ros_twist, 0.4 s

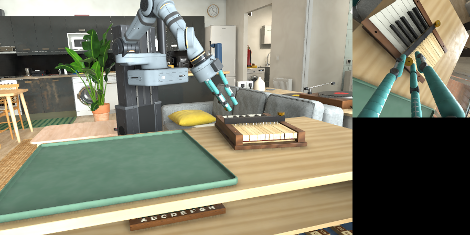R 574 -59 129, 34 42 -84, 51 67 54, 32. Base. Camera 1149 -894 303, -71 68 -21, 70 72 -4

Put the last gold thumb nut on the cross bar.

twist: {linear: {x: -0.014, y: 0.013, z: 0.003}, angular: {x: 0.02, y: -0.01, z: 0.05}}
gripper: {position: 0.025}
cmd_vel: {linear: {x: 0.000, y: 0.000}, angular: {z: 0.000}}
